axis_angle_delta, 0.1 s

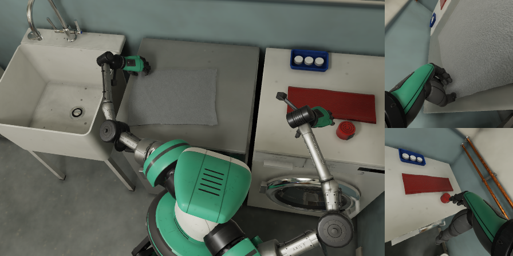R 561 15 224, 0 0 -100, 100 0 0, 96, tips 15 -12 123, 21 106 124, 4 106 125, -13 107 122, -28 104 102. L 239 763 17, 19 25 -95, -87 49 -4, 28, tips 15 -25 124, 21 -68 125, 4 -68 125, -12 -67 122, -27 -69 109. Camera -34 -316 1366, 20 44 -87, 82 -56 -10

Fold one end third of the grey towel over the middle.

right position: 0.0 0.1 0.0
left position: 0.2 -0.1 -0.2; rotation: -0.38 0.92 -0.11 0.1; gripper: 2.1; thumb: 0.0 -0.3 0.0; index: 0.0 0.5 0.0; middle: 0.0 0.4 0.0; ring: 0.0 0.5 0.0; little: 0.0 0.5 0.0
